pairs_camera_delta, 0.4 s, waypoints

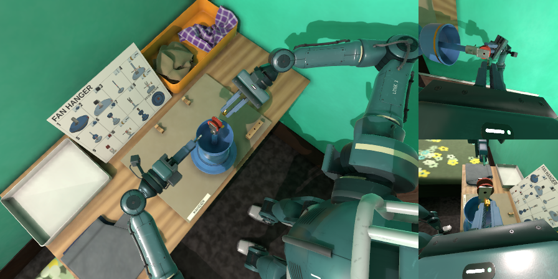R 53 -86 751, -70 64 31, -70 -70 -14, 12. L -52 18 692, 67 -67 32, 13 -32 -94, 9. Base. Camera 1059, 0 -30 -95

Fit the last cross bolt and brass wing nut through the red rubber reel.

R: position x=+0 y=+0 z=+0 grip=-12 | L: position x=+13 y=-12 z=+28 rotation rx=+1.3 ry=+6.3 rz=-2.5 grip=-9 | base forward=+0 left=+0 turn_left=+0.0
